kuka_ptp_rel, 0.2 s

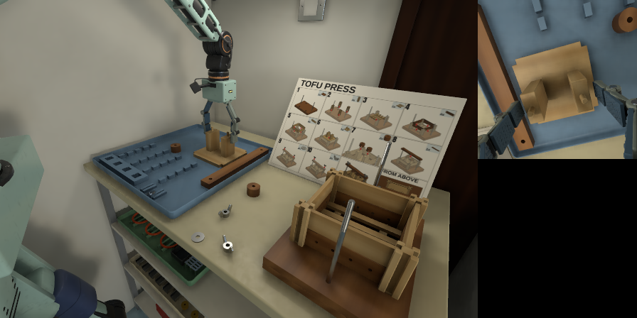R joints -34 53 -7 76 7 52 5, 553 300 82, 0 0 -100, -36 93 0, 112. Torso joints 405. Base. Camera 232 -384 382, 45 77 -46, 87 -49 2

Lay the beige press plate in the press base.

PTP_REL {A1 0.14, A2 -0.27, A3 0.19, A4 0.61, A5 0.19, A6 -0.71, A7 -0.19}
GRIP(80.1)
